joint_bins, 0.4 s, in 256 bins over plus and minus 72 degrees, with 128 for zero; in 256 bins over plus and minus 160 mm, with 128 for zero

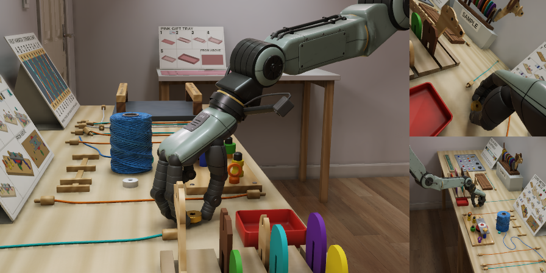R joints -39 26 54 -8 -43 13, 593 418 19, 0 0 -100, 87 50 0, 24, tips 18 33 148, 30 75 150, 8 77 150, -13 52 67. Torso joints 784. Camera 514 1228 318, 7 -97 -21, -100 -8 1

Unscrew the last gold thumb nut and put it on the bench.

128 128 128 128 128 128 82 129 124 128 128 134 128 128 134 128 128 127 134 128
